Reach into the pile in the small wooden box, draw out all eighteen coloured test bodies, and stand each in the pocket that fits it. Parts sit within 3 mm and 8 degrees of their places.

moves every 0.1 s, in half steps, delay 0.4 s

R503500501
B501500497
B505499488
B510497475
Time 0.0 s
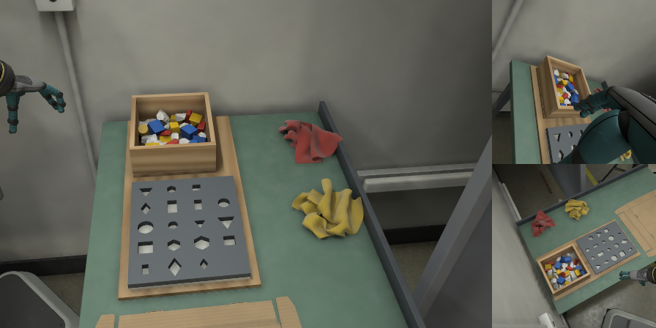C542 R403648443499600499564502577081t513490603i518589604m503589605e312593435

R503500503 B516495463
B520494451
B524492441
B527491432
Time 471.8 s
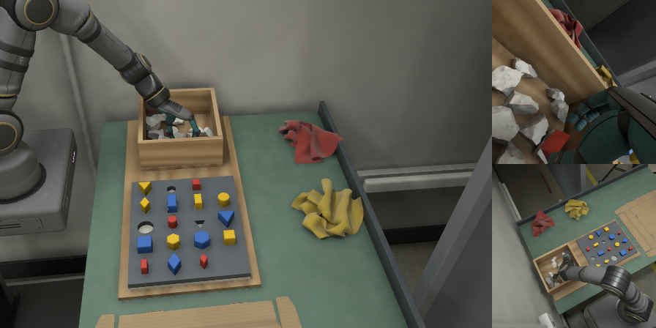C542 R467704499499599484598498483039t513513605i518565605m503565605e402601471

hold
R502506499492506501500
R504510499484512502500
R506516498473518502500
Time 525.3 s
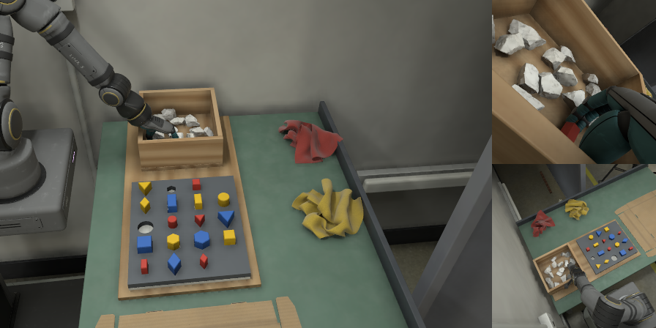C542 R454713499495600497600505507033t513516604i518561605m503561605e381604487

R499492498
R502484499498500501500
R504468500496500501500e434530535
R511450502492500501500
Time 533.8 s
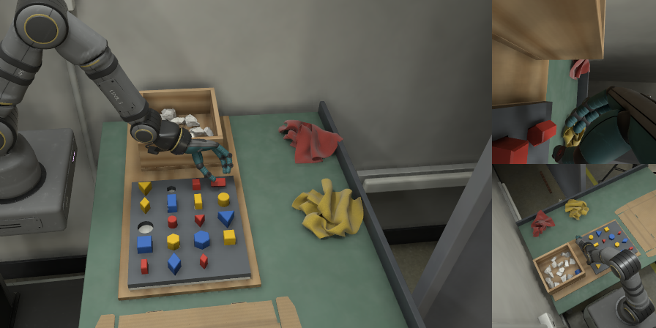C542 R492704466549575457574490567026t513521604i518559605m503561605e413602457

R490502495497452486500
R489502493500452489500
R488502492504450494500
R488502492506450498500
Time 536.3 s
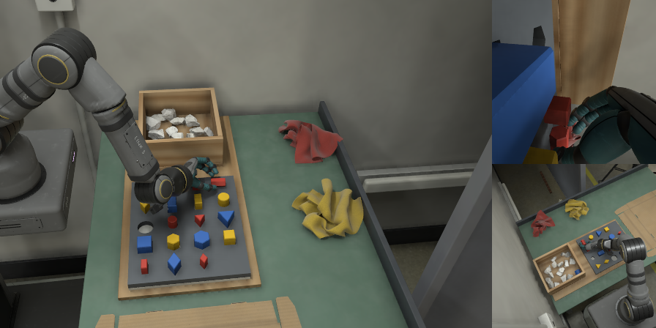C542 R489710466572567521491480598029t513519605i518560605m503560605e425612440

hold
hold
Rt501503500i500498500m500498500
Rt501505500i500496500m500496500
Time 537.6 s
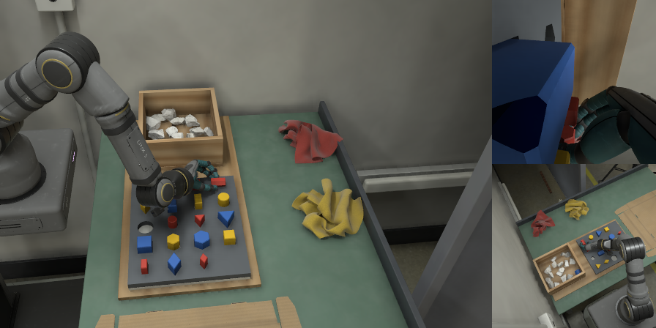C542 R489711466572566521490480597019t512524605i518557605m503554605e427614440

Ri500496499m500498499
Rt501505499
R500498500
R501490497
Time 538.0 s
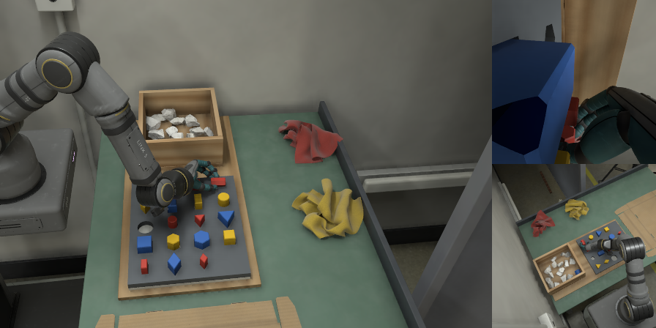C542 R489711466572566521490480597017t512525604i518556606m503554605e427614440

R501480497
R500466496
R500460496
R499466496
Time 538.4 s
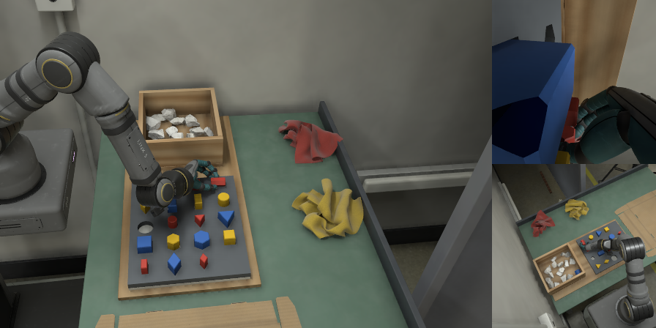C542 R489711466572566521490479597017t512525604i518556606m503554605e427614440

hold
hold
hold
hold
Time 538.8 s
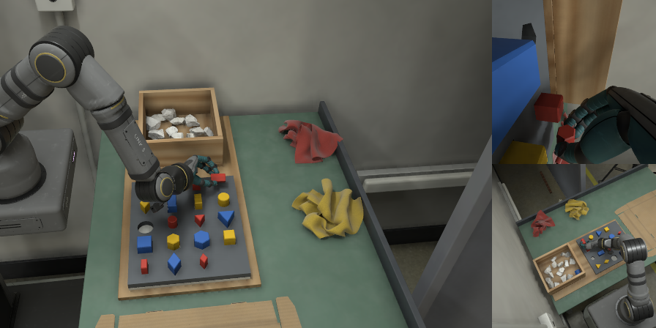C542 R489707465572566521490480597017t512525604i518556606m503554605e424611440

R497496499502504506500
R495492498503508514500
R490488495507514525500
R485486493508518533500
R481486490512520538500
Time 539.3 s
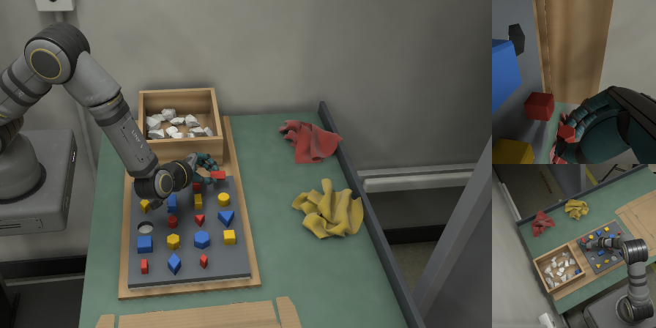C542 R489705465572566521490479597017t512525604i518556606m503554605e423610440

R479486491513522540500
R482486492515524539500
R483486494515524539500
R482484492515524539500
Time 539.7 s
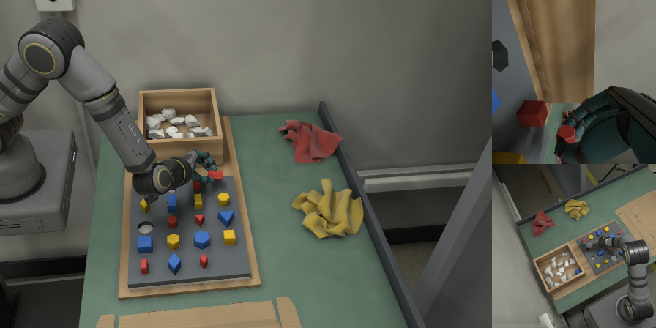C542 R487704465566573519498476597017t512525604i518556606m503554605e420608441

R482484492515526539500
R482486492515526539500
R482486492516526537500
R482486492516526537500
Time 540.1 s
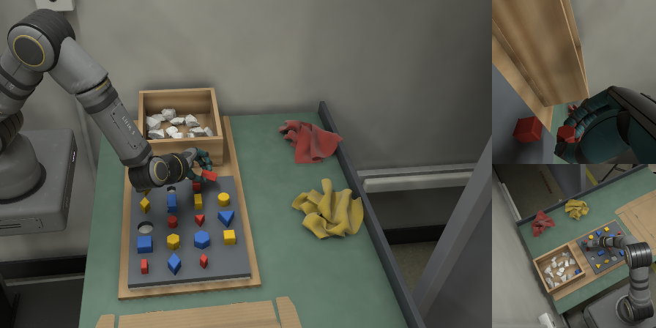C542 R483702463549585518518470594017t512525604i518556606m503554605e417605442

R482486492516526537500
R483486494516526537500
R481488496518526536500
R481490496518526536500
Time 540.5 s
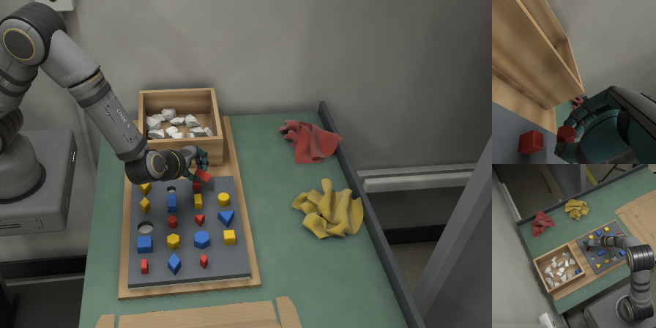C542 R480700462534592519537468588017t512525604i518556606m503554605e413602442

R481492496519528538500
R481494494519526538500
R483496494519526538500
R481498494518526536500
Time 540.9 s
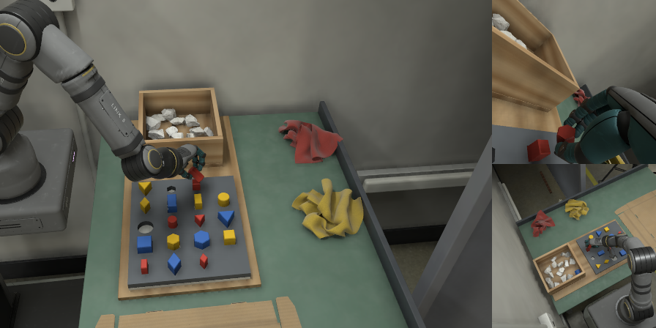C542 R477698461518595524554470578017t512525604i518556606m503554605e410600442

R481500494518526536500
R479500495520524537500
R480502497520522537500
R478506498523520538500
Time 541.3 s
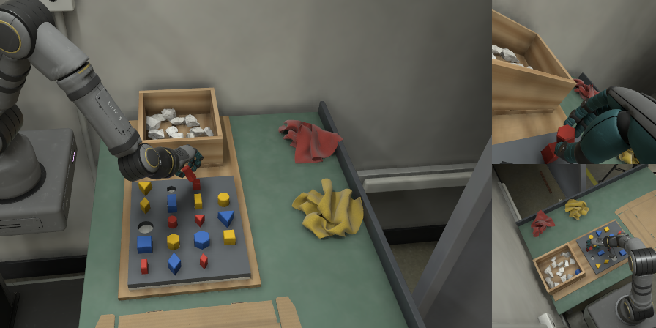C542 R473697461503595532570475567017t512525604i518556606m503554605e409599442

R478508498524516536500
R478514498528510534500
R478518500530502534500
R482526498528498530500
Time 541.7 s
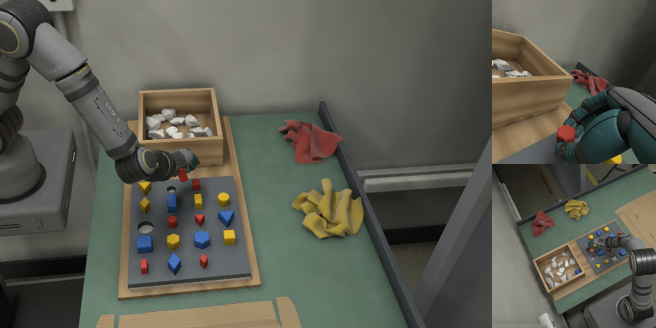C542 R469697461490590542582484555017t512525604i518556606m503554605e409599442

R485530499527496526500
R491532499520498518500
R493532498
R497522499
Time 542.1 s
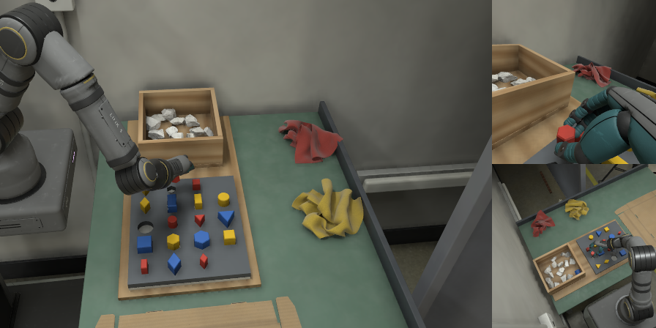C542 R465699461476580555587492548017t512525604i518556606m503554605e412601441

hold
hold
Rt500505499i499495499
hold
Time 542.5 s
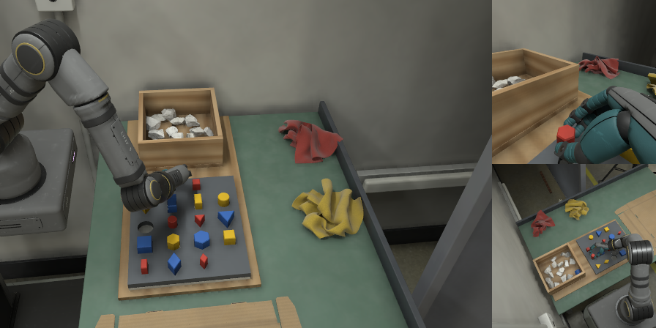C542 R463703461468571562587496549017t512525604i518556606m503554605e419607438

hold
R500504500498506501500
R500506500494510502500
R502508499494516502500
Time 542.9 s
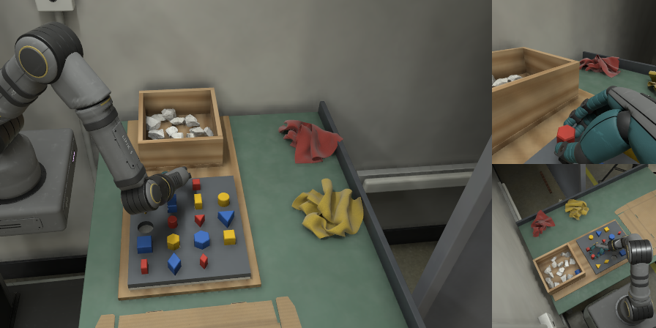C542 R463704461468571563587496549017t512525604i518555606m503554605e420608437

R501510497493516503500
R501508497494514502500
hold
hold
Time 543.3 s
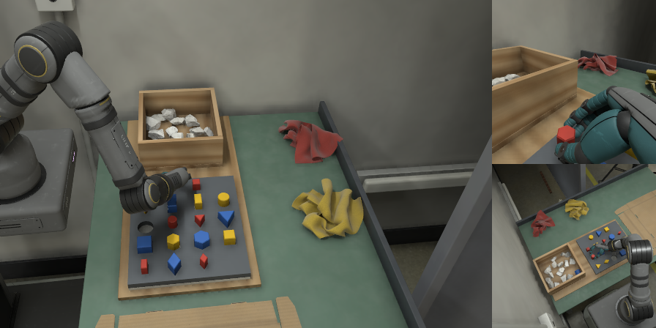C542 R463705461469572563589497546017t511525605i517555606m503554605e420608438

hold
hold
hold
hold
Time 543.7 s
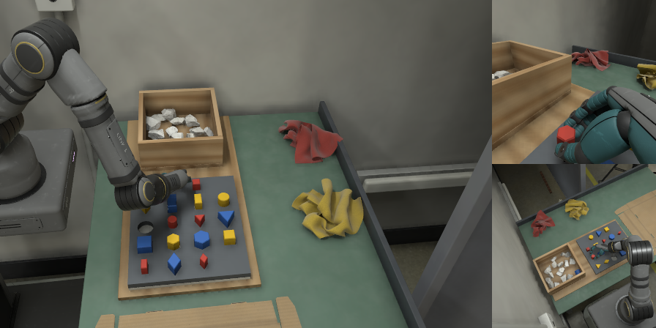C542 R464706461473573563592499540017t511525605i517555606m503554605e419607438

R501498502
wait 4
R500500500502500499500
R500502500
R500506500
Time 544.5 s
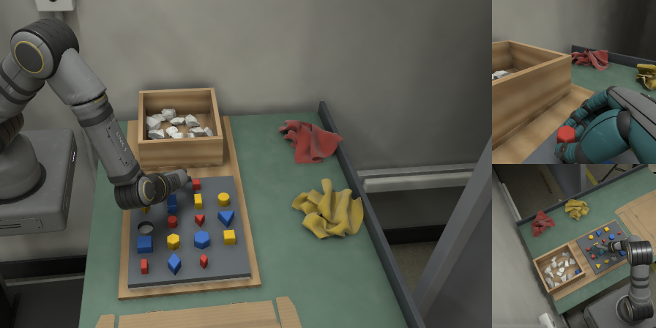C542 R464706461473573563592499540017t511525605i517555606m503554605e419606438

R500510500
R500514500
R500514500
R500514500
R501512502
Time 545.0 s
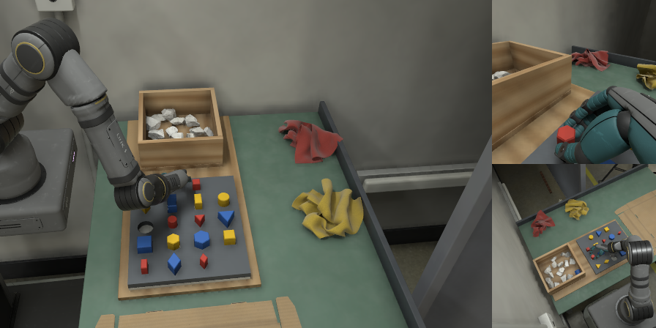C542 R464707461473573563592499540017t511525605i517555606m503554605e419607438

hold
hold
hold
hold
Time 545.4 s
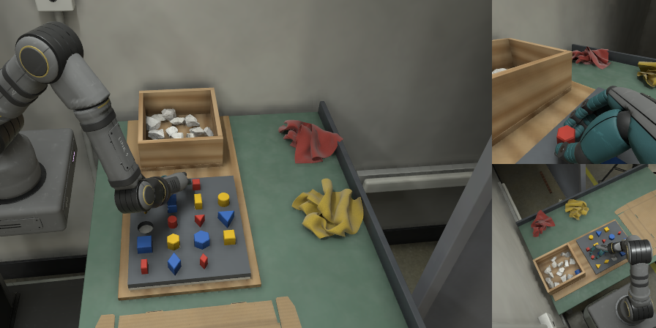C542 R463709461473573563592499540017t511525605i517555606m503554605e420608438

R499502498
R498502494
hold
R500500496
hold
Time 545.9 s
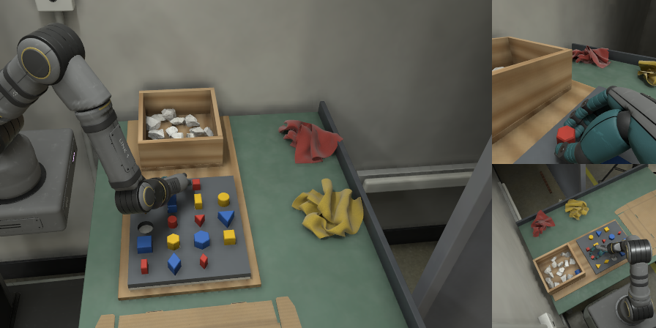C542 R464710462473573563592499540017t511525605i517555605m503553605e421609438

hold
hold
Rt500503499i500498499m500499500
Rt499500500i500499500m500499500
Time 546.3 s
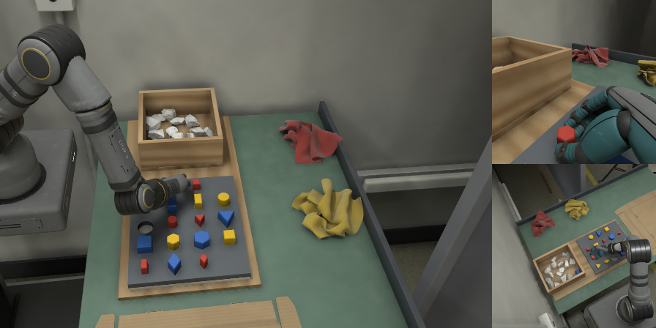C542 R463710461473573563592499540017t511525605i517555605m503554605e421609437

Rt500499500i500501500m500501500
Rt500498500i500502500m500502500
Rt500498500i500503500m500503500
Rt500497500i500503500m500503500
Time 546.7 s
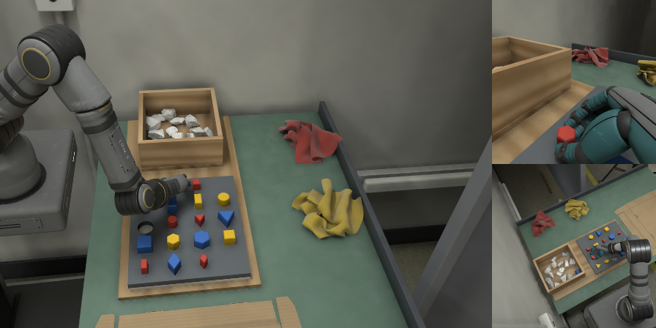C542 R463710461473573563592499540017t511525605i517555605m503554605e421609437

Rt501494500i500505500m500506500
hold
hold
Rt501499500
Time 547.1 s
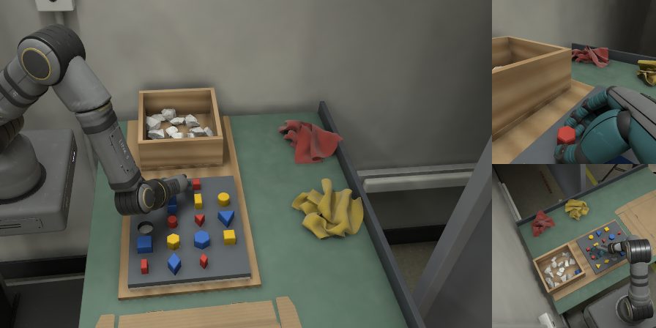C542 R463710461473573563592499540021t511523605i517557605m503555605e421609437

hold
hold
hold
hold
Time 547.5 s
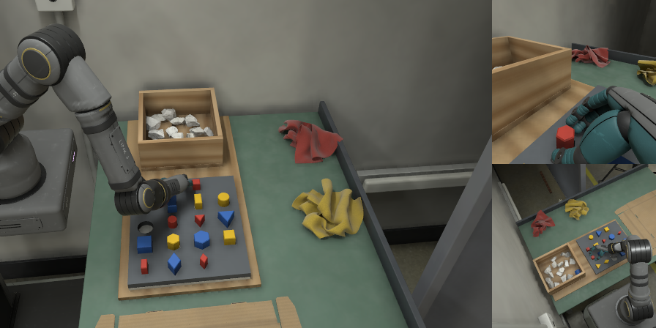C542 R463710461473573563592499540032t512517605i517562605m503561605e421609437

R502488499t500495500i500504500m500505500
R502474499500498500500t500489500i500510500m500511500
R502458499500496500500
R503448501499490496500
R501446515495480491500
R499448530491468486500
R497452544489460483500
R494454552489456483500
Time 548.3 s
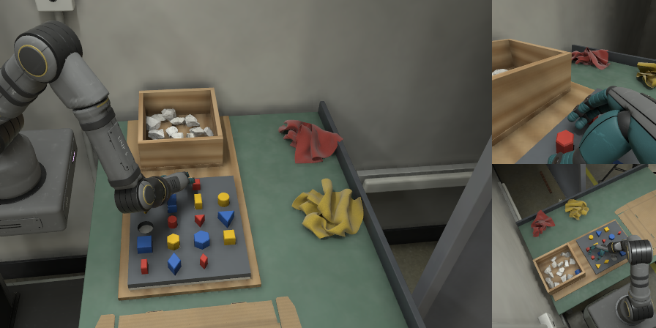C542 R464707461473573563591499540048t512509605i517570606m503570605e419607438

R491456555488456481500
R487458556487456482500
R484460555487456482500
R483462558487456482500
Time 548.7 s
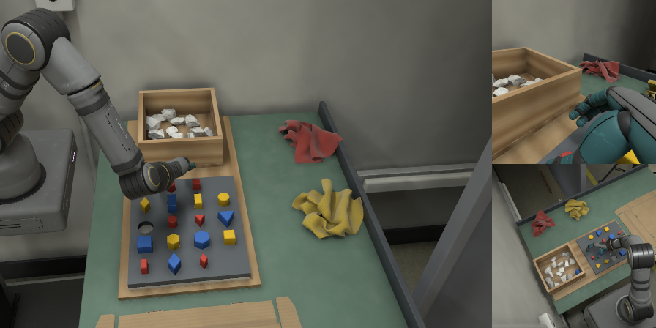C542 R463699464469577556585496552053t512506605i517572606m503572605e415603441

R483464558488456481500
R482466560488456481500
R483472562488456481500
R483478562487456482500
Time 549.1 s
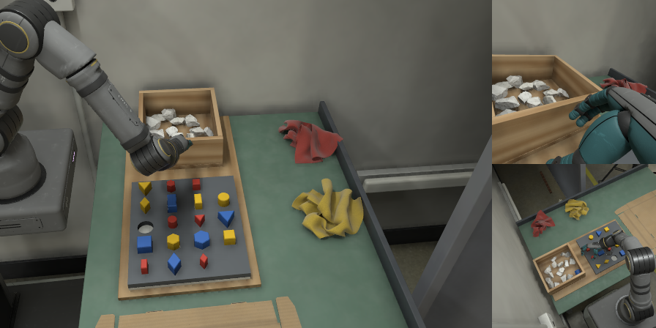C542 R461693472466584543570492571053t512506605i517572605m503572605e410600444

R481482563487456482500
R480486565487456483500
R479490563489456483500
R479498563488456481500
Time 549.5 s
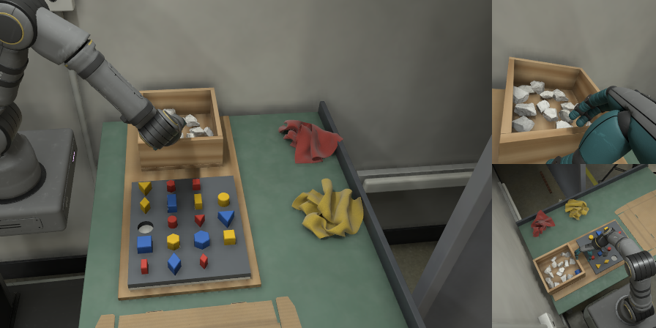C542 R459688481466590529550491586053t512506605i517572605m503572605e406597448

R476508560488456481500
R472518557488456481500
R472534545487456482500
R473546531487458482500
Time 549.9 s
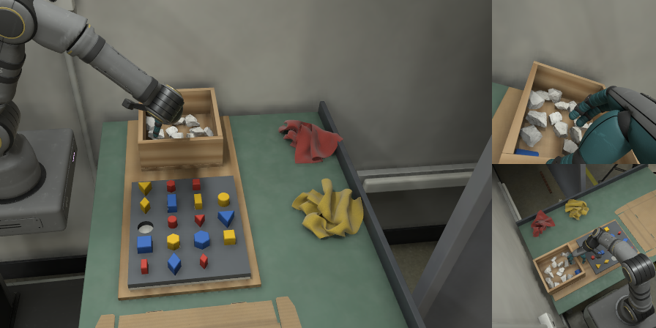C542 R456686490470594515528494596053t512506605i517572605m503572605e404597451

R477558513489462483500
R480562499491470488500
R486558492495480491500
R492548490
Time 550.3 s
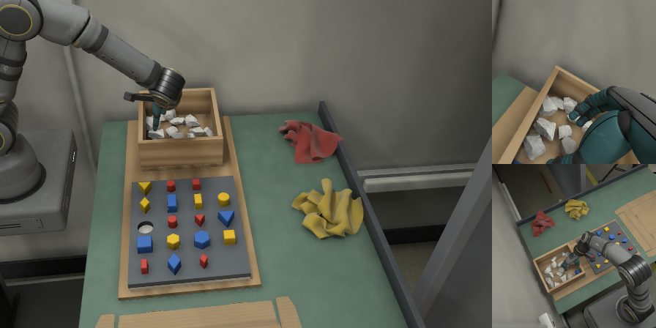C542 R452688498477597502504498600053t512506605i517572605m503572605e404597454

R497530493
R500516496500500500500
hold
hold
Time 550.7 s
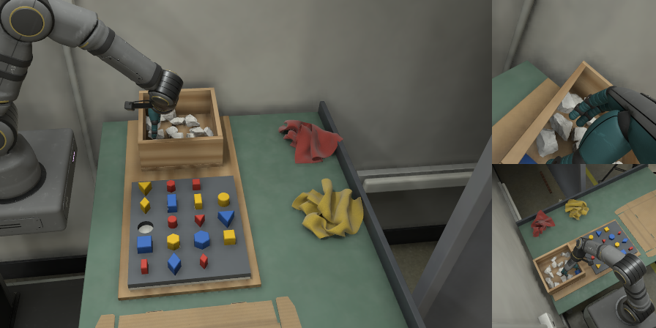C542 R449697500485599494486504599053t512506605i517572605m503572605e407599457

hold
R500506496
R502514493
R501522491
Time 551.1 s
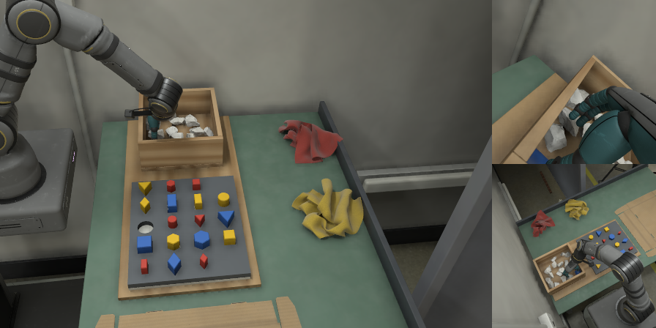C542 R449701499486599493485505599053t512506605i517572605m503572605e409600457

R502526493
R500522494
R500518496
R499514498
R499510498
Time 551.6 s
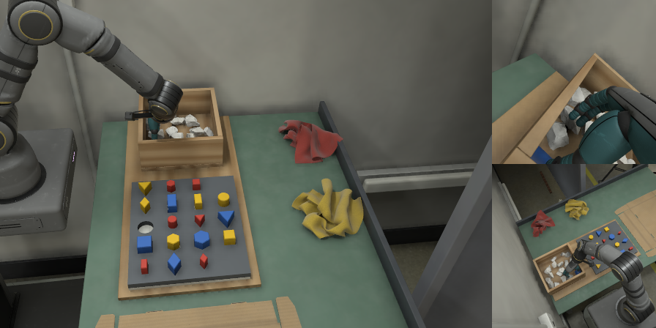C542 R449703498486599493485505599053t512506605i517572605m503572605e410601457

hold
hold
Rt500501500
hold
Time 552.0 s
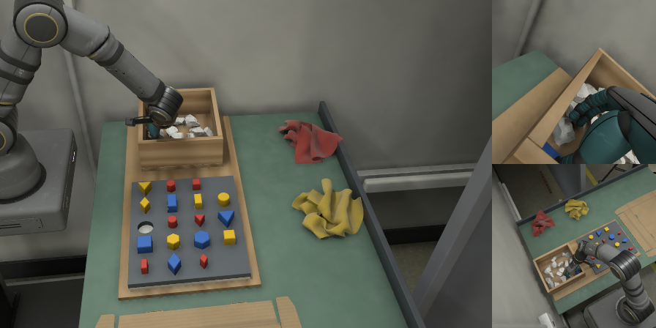C542 R449706498486599493485505599053t512506605i517572605m503572605e412602458

Rt501502500
hold
R500504500t501502500
R500504504t501502500
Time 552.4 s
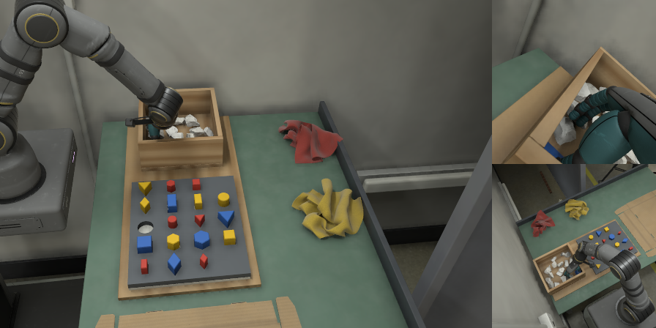C542 R449707498486599493485505599054t512505605i517572605m503572605e412602458

R499504509
R497504514t501503500
R496502519
R498502522t500505500
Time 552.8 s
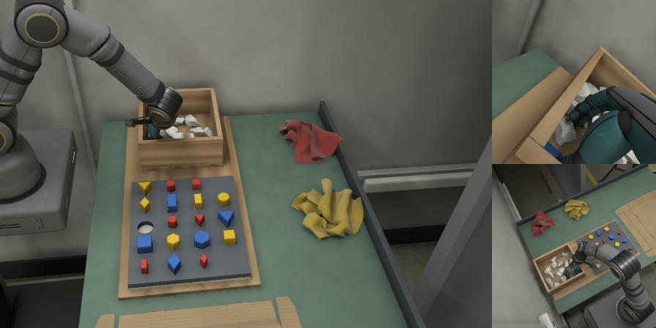C542 R449707497486599493485505599054t513506604i517572605m503572605e412602458

R498500524
R498500522t500505500
R497500520t500505500
hold
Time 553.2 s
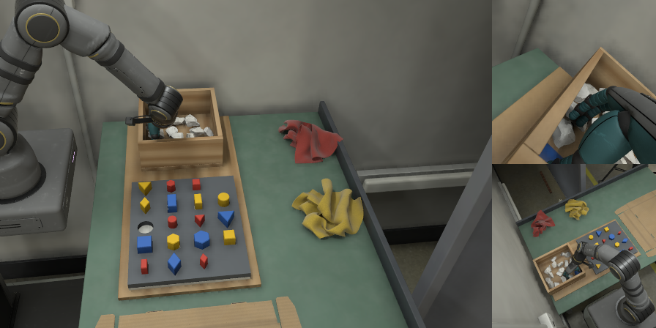C542 R448707499486599493485505599055t513504604i517572605m503572605e412602458

R499500509t499503500
hold
hold
Rt499502501
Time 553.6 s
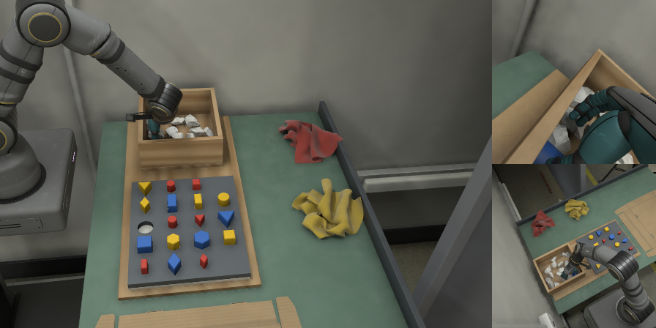C542 R448707503486599493485505599052t513507604i517572605m503572605e412603460

hold
R499500498
R501500491
R503502484
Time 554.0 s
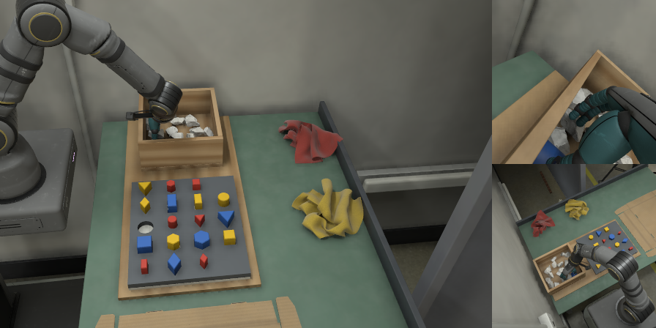C542 R448707504486599493485505599052t513507604i517572605m503572605e412603460

R503504475504502500500t500501500
R504508471506504500500
R502512471509504501500
R502514476509504501500t500500499
